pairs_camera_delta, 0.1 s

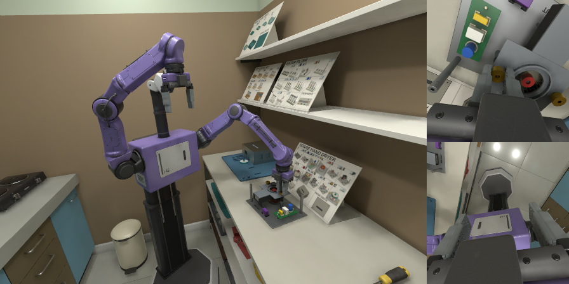R -127 -133 737, 9 95 30, -71 27 -65, 94. L 357 257 1005, 8 95 30, -59 -19 79, 22. Base. Camera 682, -8 -95 -30

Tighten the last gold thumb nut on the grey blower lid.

R: position x=+0 y=+0 z=-1 rotation rx=+0.0 ry=+0.0 rz=-0.1 | L: position x=+1 y=+0 z=-1 rotation rx=+0.0 ry=-0.2 rz=-0.1 grip=-6 | base forward=+0 left=+0 turn_left=+0.0
